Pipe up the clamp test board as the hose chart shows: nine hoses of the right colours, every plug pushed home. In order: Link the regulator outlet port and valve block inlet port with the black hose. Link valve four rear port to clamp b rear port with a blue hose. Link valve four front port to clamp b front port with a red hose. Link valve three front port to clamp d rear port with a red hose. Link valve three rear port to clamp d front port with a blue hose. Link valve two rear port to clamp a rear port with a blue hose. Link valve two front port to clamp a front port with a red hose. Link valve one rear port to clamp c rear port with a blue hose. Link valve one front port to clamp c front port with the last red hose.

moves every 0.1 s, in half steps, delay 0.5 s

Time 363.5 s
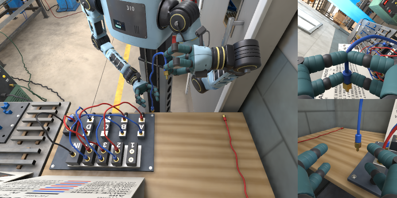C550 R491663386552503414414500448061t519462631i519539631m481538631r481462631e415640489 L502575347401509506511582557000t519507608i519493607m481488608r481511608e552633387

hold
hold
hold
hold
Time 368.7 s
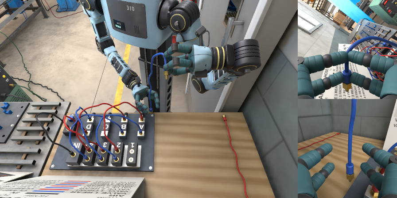C550 R492655369552503414414500448046t519469631i519531631m481531631r481469631e423642481 L502575347401509506511582557000t519507609i519494607m481488608r481511608e552633387

hold
hold
hold
hold
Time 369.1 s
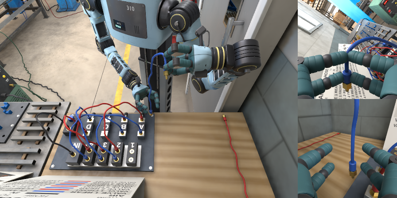C550 R492655369552503414414500448046t519469631i519531631m481531631r481469631e423642481 L502575347401509506511582557000t519507609i519494607m481488608r481511608e552633387

hold
hold
hold
hold
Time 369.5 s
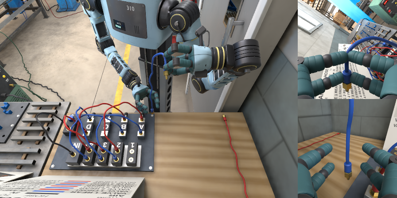C550 R492655369552503414414500448046t519469631i519531631m481531631r481469631e423642481 L502575347401509506511582557000t519507609i519494607m481488608r481511608e552633387

hold
hold
hold
hold
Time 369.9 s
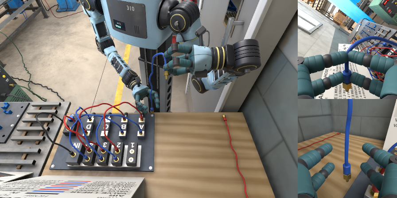C550 R492655369552503414414500448046t519469631i519531631m481531631r481469631e423642481 L502575347401509506511582557000t519508609i519494607m481488608r481511608e552633387

hold
hold
hold
hold
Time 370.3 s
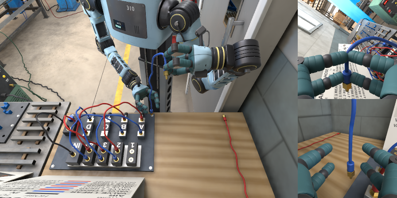C550 R492655369552503414414500448046t519469631i519531631m481531631r481469631e423642481 L502575347401509506511582557000t519508609i519494607m481488608r481511608e552633387

hold
hold
hold
hold
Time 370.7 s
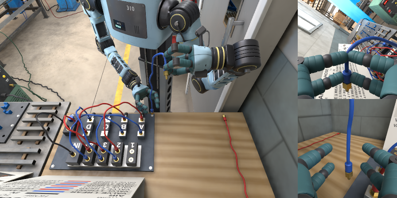C550 R492655369552503414414500448046t519469631i519531631m481531631r481469631e423642481 L502575347401509506511582557000t519508609i519494607m481488608r481511608e552633387

hold
hold
hold
hold
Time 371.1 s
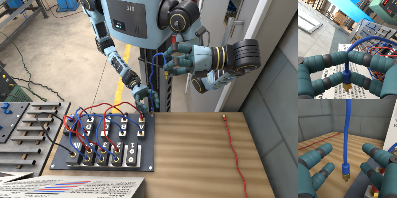C550 R492655369552503414414500448046t519469631i519531631m481531631r481469631e423642481 L502575347401509506511582557000t519508609i519494607m481488608r481511608e552633387

hold
hold
hold
hold
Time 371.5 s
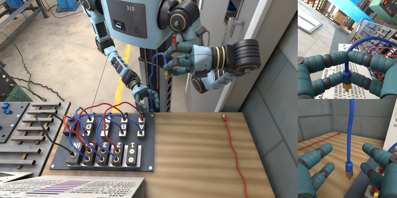C550 R492655369552503414414500448046t519469631i519531631m481531631r481469631e423642481 L502575347401509506511582557000t519508609i519494607m481488608r481511608e552633387

hold
hold
hold
hold
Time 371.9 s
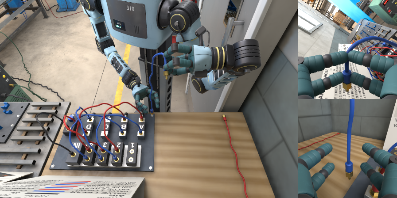C550 R492655369552503414414500448046t519469631i519531631m481531631r481469631e423642481 L502575347401509506511582557000t519508609i519494607m481488608r481511608e552633387

R499502504t500505500i500495500m500495500r500505500
hold
R498502506t500505500i500495500m500495500r500505500
Rt500506500i500495500m500495500r500505500
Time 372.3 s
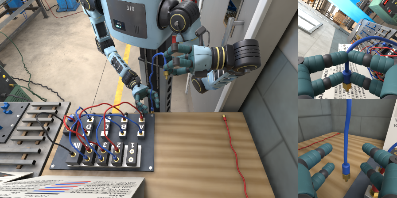C550 R492655369552503414414500448046t519469631i519531631m481531631r481469631e423642481 L502575347401509506511582557000t519508609i519494607m481488608r481511608e552633387

Rt500506500i500495500m500495500r500505500
Rt500506500i500495500m500495500r500506500
Rt500506500i500495500m500495500r500505500
Rt500506500i500495500m500495500r500506500
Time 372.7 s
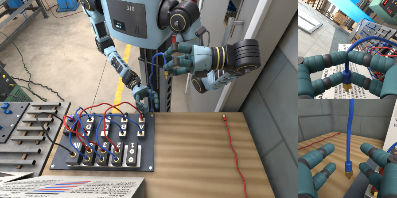C550 R492655370552503414414500448038t519473631i519527631m481527631r481473631e423642481 L502575347401509506511582557000t519508609i519494607m481488608r481511608e552633387

Rt500506500i500495500m500495500r500505500
Rt500506500i500495500m500495500r500505500
Rt500506500i500495500m500495500r500505500
Rt500506500i500495500m500495500r500505500
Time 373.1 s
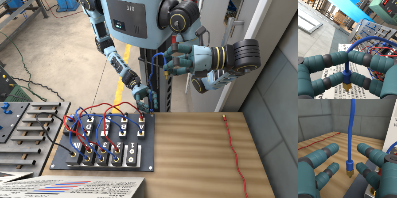C550 R492655370552503414414500448027t519479631i519523631m481522631r481478631e423642481 L502575347401509506511582557000t519508609i519494607m481488608r481511608e552633387

Rt500506500i500495500m500495500r500505500
Rt500506500i500495500m500499500r500501500
Rt500506500i500495500
Rt500507499i500494499
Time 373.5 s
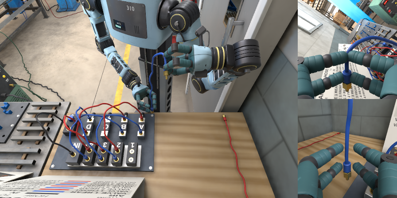C550 R492655370552503414414500448013t519487631i519516631m481516631r481484631e423642481 L502575347401509506511582557000t519508609i519494607m481488608r481511608e552633387

Rt500503499i500492499
Rt500507497i500491497m500492498r500507498
Rt500512494i500484493m500485494r500515494
Rt500517491i500478488m500479490r500521490
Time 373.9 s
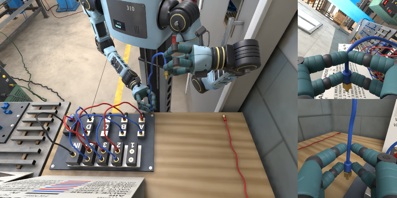C550 R492655370552503414414500448004t519493632i519513632m481514632r481487632e423642481 L502575347401509506511582557000t519508609i519494607m481488608r481511608e552633387

Rt500517491i500477488m500479490r500521490
hold
R490496507m500479490 L492508497503502500500
R470492518 L483524483508504499500
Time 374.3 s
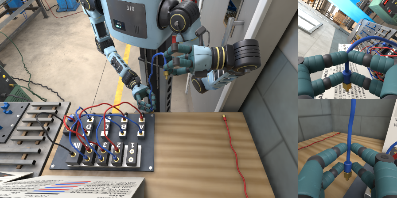C550 R492655370552503414414500448003t519493633i519512633m481514632r481488631e423642481 L502575347401509506511582557000t519508609i519494607m481488608r481511608e552633387

R443486528 L469546468518508495500
R421482535 L456566454526510494500
R407478535499502502500 L448584446532510493500
R398478531497504500500 L441600438537510492500
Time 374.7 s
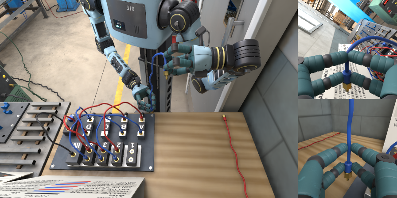C550 R492655370552503414414500448002t519494632i519512632m481513631r481489631e423642481 L502575347401509506511582557000t519508609i519494607m481488608r481511608e552633387

R393480523497508500500 L437610436542506493500
R393484510497510500500 L437616436545502492500
R395490497496514499500 L438620439546496491500
R399496483494516501500 L439622445546492491500
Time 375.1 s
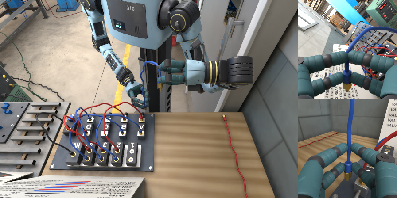C550 R485654374552503414414500448002t519494632i519512632m481513631r481489631e416641485 L498582342401509511514576563000t519508609i519494607m481488608r481511608e551634387

R407502469494520501500 L440624450545490492500
R415506454494522501500 L444624455545486495500
R424512441494522501500 L447622460544482497500i500510493
R435518432496522502500 L453618467541480497500
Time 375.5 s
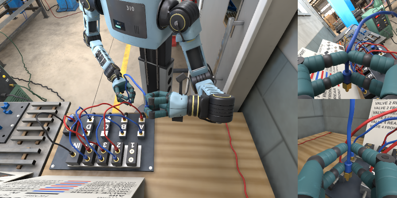C550 R465650377548503412412499452002t519494632i519512632m481513631r481489631e403636491 L486602330402508519520556580000t519508609i519494607m481488608r481511608e548634386

R446522428496522502500 L460612474537480499500
R459524427497522500500 L465602480532480500500
R471524430497520500500 L473592486526482501500
R481526437499516502500 L480580491522484501500
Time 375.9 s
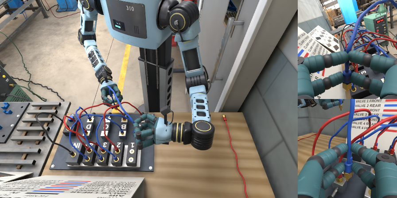C550 R449651371538501407408497462002t519494632i519512632m481513631r481489631e396634490 L476623320402506516517532593000t519508609i519494607m481488608r481511608e543636385

R488524448499512502500 L485566497514488500500
R496520458 L488552499508492499500
R500514473 L492534501
R500508486 L496518502501496498500
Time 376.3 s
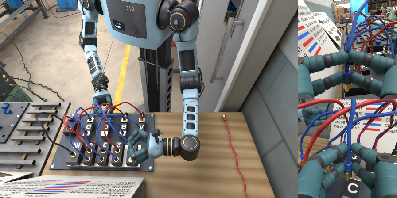C550 R440654360528499404404496472002t519494632i519512632m481513631r481489631e399637483 L470640316400503508508513599000t519508610i519494607m481488608r481511608e537638387

hold
L500500503
R500498503 L500498503500500500500
hold
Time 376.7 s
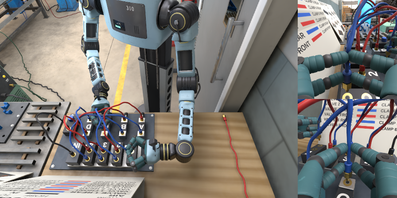C550 R437658349520497402402495480002t519494632i519512632m481513631r481489631e403639474 L467654314400502501501502600000t519508610i519494607m481488608r481511608e534639388

hold
R500502503
R502506504
R502508504
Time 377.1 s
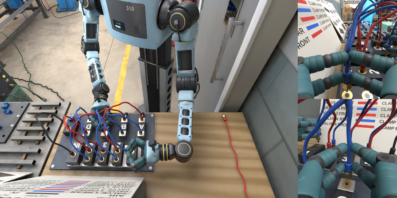C550 R437659348520498402402495480002t519494632i519512632m481513631r481489631e404639472 L467655314400503499499502600000t519508610i519494607m481488608r481511608e533639389

R500508503
R499508502
R499508502
R500508503
R500508503
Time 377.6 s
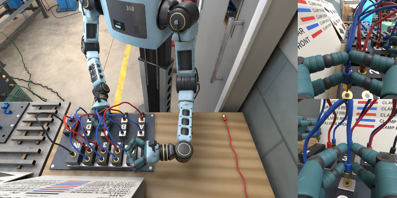C550 R438660348520498402402495480002t519494632i519512632m481513631r481489631e404640472 L467655314400502499499502600000t519508610i519494607m481488608r481511608e533639389

hold
hold
hold
L502502501t500492493i500508494m500511492r500489493
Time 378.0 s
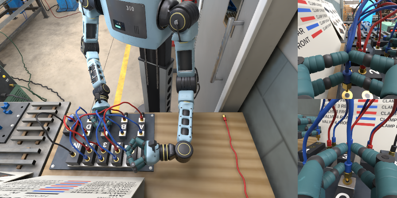C550 R438661348520498402402495480002t519494632i519512632m481513631r481489631e403639471 L467655314400502499499502600000t519508610i519494607m481488608r481511608e533639389

L502504501503500500500t500494495i500507497m500509495r500491495
L502506501i500505498m500508496r500493496
L502506501t500495496i500504498m500507496r500494496
L502506501i500503499m500506497r500495497
L500506503t500496496
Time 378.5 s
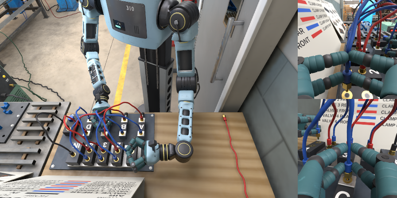C550 R438662348520498402402495480002t519494632i519512632m481513631r481489631e403639471 L467655314400502499499502600000t519508610i519494607m481488608r481511608e533639389

L500506503t500496497m500505497
L499508502i500502500r500496498
L499508502t500496497
L499506502
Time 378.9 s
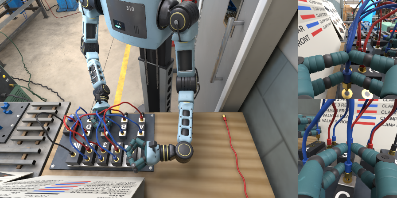C550 R438662348520498402402495480002t519494632i519512632m481513631r481489631e403639471 L467656314400503499499500600000t519508610i519494607m481488609r481512609e533639388

L500504503m500504497
hold
Lt500497498
hold
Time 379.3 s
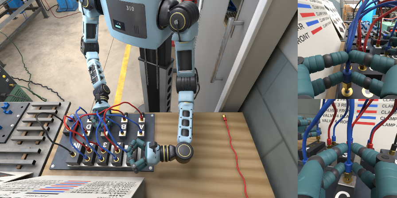C550 R438662348520498402402495480002t519494632i519512632m481513631r481489631e403639471 L467657314400503499499500600000t519508610i519493607m481488610r481512609e533639388

hold
R499502502t500523486i500467480m500469482r500529482 L499502502t500494495i500507495m500509494r500491494
R499504502t500530479i500458469m500460471r500538471 L499504502t500490491i500513489m500515488r500485488
R499508502t500531479i500458468m500459470r500539471 L500508503t500487487i500518483m500520481r500480481
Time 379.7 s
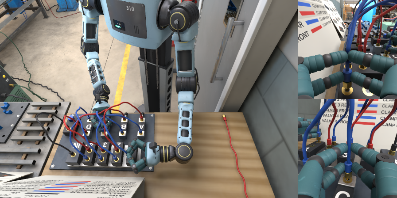C550 R438662348520498402402495480002t519494632i519512632m481513631r481489631e403639471 L467658314400503499499500600000t519508609i519493608m481488609r481512609e533639388

R499512502 L502512501m500520482
R499516502i500458468 L500516503t500487488r500481482
R499520502 L497518500
R499522502 L497520500
R500524500 L497524500
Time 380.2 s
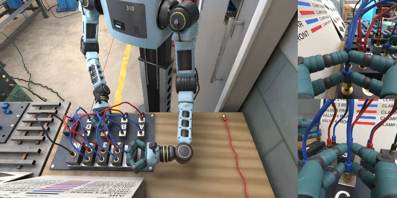C550 R438662348520498402402495480002t519494632i519512632m481513631r481490631e403639471 L467659314400503499499500600000t519507609i519493607m481489609r481511609e533639388

R500524500r500538471 L498524499
L498524499r500482483
R498522499
hold
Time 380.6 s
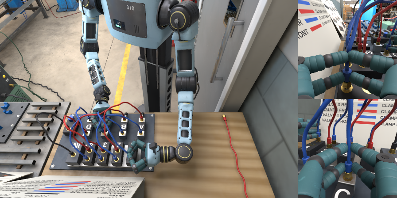C550 R438663348520497402402495480002t519494632i519512632m481513631r481490631e402639469 L467660314400502499499501600000t519507609i519494607m481489608r481510608e532638387

R499510502 L497510500
R500504500 L496504499
R500500500 L496500499
R499498502 L497498500
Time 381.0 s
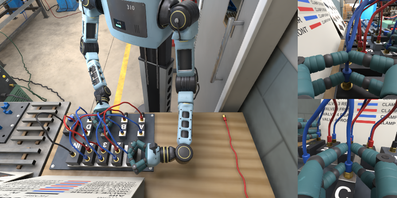C550 R438665349520496402402495480002t519494632i519512632m481513631r481491630e402639468 L467661314400503499499501600000t519507609i519494607m481489608r481510608e532638386

R499498502
hold
hold
Rt500530479i500458469m500460471r500537472 Li500516484m500519483
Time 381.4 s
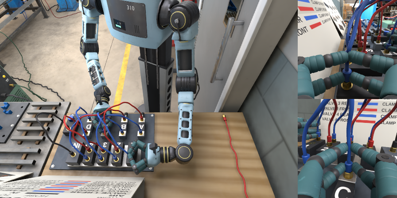C550 R438665348520497402402495480002t519494632i519512632m481513631r481491630e402639469 L467661314400503499500501600000t519507609i519494607m481489608r481510608e532638386

Rt500517488i500471481m500472482r500525483 Lt500493492i500511490m500514488r500487488
Rt500490498i500500496m500500497r500497498 Lt500503497i500498498m500502496r500499496
Rt500473500i500524500m500523500r500474501 Lt500511500i500488501m500493500r500508500
Rt500470500i500529500m500527500r500470501 Lt500512501i500486502m500491501r500509501
Rt500475500i500528500m500525500r500473500 L498498503i500486503m500491502r500508502
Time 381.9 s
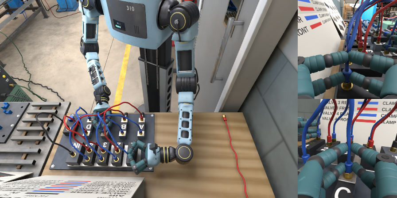C550 R438665348520498402402495480002t519494632i519512632m481513631r481490631e403639470 L467661314400503499499500600000t519507609i519494607m481489608r481510608e532639387

Rt500489499i500513499m500512499r500488499 Lt500504501i500494502m500495501r500504501
Rt500497500i500504500m500503500r500497500 Lm500499501
Ri500499500 Lt500499500i500501500m500501500
Li500501500r500499500
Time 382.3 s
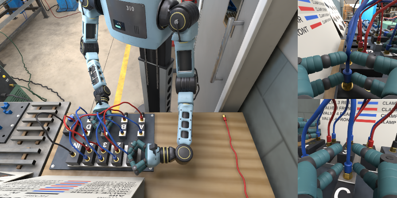C550 R438664348520498402402495480014t519485631i519514630m481517630r481485630e403639470 L467661314400503499499500600003t519511607i519492606m481488607r481513607e532639387

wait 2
L503498502
R500494503 L520494502498498499500
R499488504 L542490500494494498500
R500482507 L559484500487486494500
R497480510 L567478498481478489500
R498482513 L566474497474470482500
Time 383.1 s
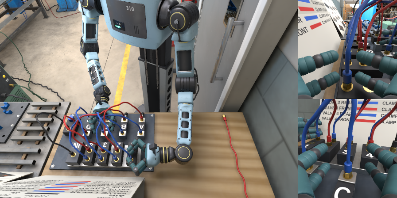C550 R438665348520498402402495480061t519462631i519538631m481538631r481462631e403639470 L467661314400503499499500600022t519519609i519481609m481481609r481519609e532639387

R500484517 L562470495470464476500
R499486519 L556468493468458472500
R501488520 L553466491469454471500
R501490520 L549466490471452468500
